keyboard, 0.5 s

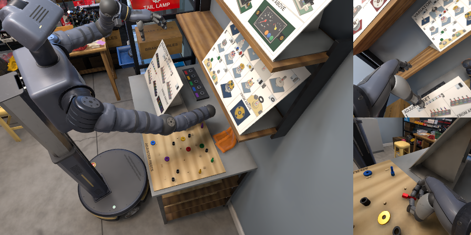R 15 1076 698, -35 87 -34, -69 0 72, 0, tips 18 35 106, 19 54 108, 6 43 73, -10 40 65, -21 39 58. L -111 590 918, 40 91 9, -89 41 -21, 96, tips 15 12 123, 21 -106 124, 4 -106 125, -13 -107 122, -28 -104 102. Base. Camera 1082, -1 81 58, 100 1 0

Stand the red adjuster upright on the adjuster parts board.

R> d2 r16 w6 i10 q1 l10 middle 0 0 -3 ring 0 0 -2 little 0 1 -2
